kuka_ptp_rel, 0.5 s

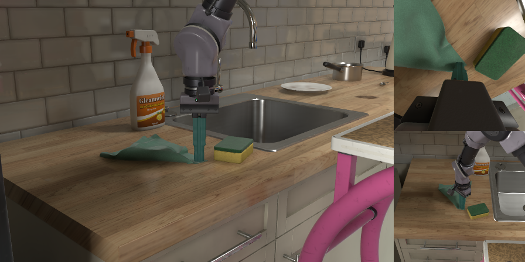R joints -61 42 -20 113 19 34 60, 586 281 924, 1 0 -100, -72 -69 -1, 0. Camera -56 944 1236, 67 -69 -27, -72 -70 0

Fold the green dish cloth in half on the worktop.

PTP_REL {A1 -1.92, A2 0.16, A3 -1.73, A4 0.43, A5 2.23, A6 0.67, A7 5.11}
